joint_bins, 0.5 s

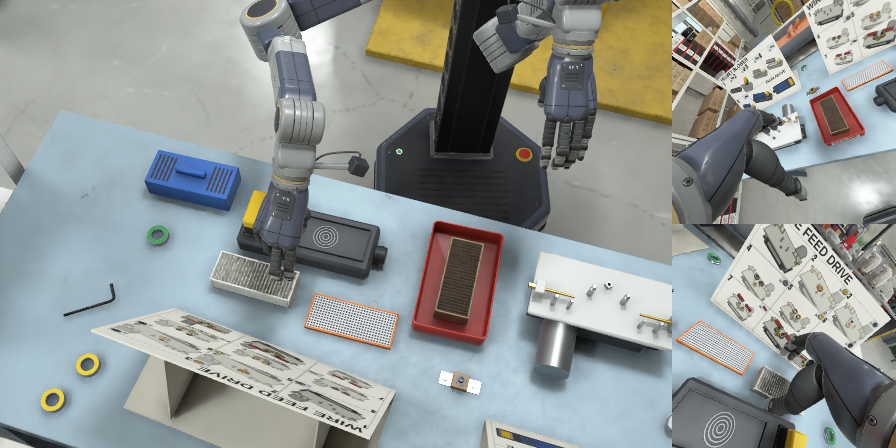R joints 54 83 -67 69 59 -75 25, 632 -404 1000, 0 0 -100, 97 -25 0, 73, tips 15 3 125, 24 90 125, 6 91 126, -10 41 66, -22 39 59. L joints -57 80 27 90 -59 -115 -7, 476 -4 1141, 0 0 -100, -100 0 0, 96, tips 15 12 123, 21 -106 124, 4 -106 125, -13 -107 122, -28 -104 102. Torso joints 533. Camera 1210 -299 2165, -48 -3 -88, -4 100 -1

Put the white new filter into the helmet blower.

134 131 130 98 140 140 96 194 128 128 128 128 128 128 128 128 128 128 128 128 128 128 128 129 131 127 126 127 127 128 255 128 128 128 128 128 128 128 128 128 128 128 128 128 128 128 124
